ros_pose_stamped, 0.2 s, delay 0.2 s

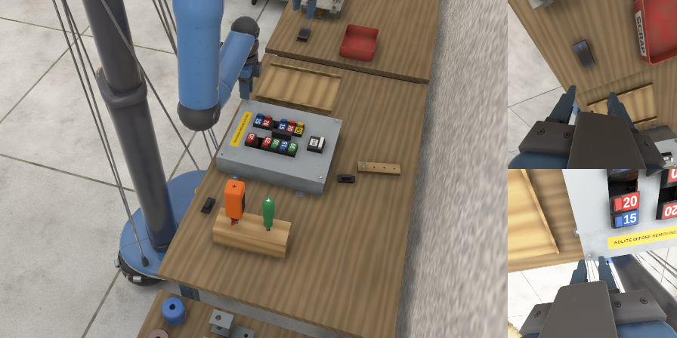R 237 -42 110, 0 0 -100, -64 -77 0, 24. L 557 219 164, 0 0 -100, 29 -96 0, 60. Base. Camera -165 -1087 1102, 24 58 -78, 93 -38 0
right_pose: {position: {x: 0.2373, y: -0.0423, z: 0.1103}, orientation: {x: -0.940, y: 0.342, z: -0.001, w: 0.000}}
right_gripper: {position: 0.0237}
left_pose: {position: {x: 0.5566, y: 0.2190, z: 0.1641}, orientation: {x: 0.989, y: 0.146, z: -0.002, w: 0.001}}
left_gripper: {position: 0.0601}
base: {forward: 0.0000, left: 0.0000, turn_left: 0.000}

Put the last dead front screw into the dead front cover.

right_pose: {position: {x: 0.2342, y: -0.0444, z: 0.1108}, orientation: {x: -0.940, y: 0.342, z: -0.002, w: 0.002}}
left_pose: {position: {x: 0.5534, y: 0.2168, z: 0.1665}, orientation: {x: 0.989, y: 0.146, z: 0.000, w: 0.000}}
base: {forward: -0.0600, left: -0.0397, turn_left: -0.003}
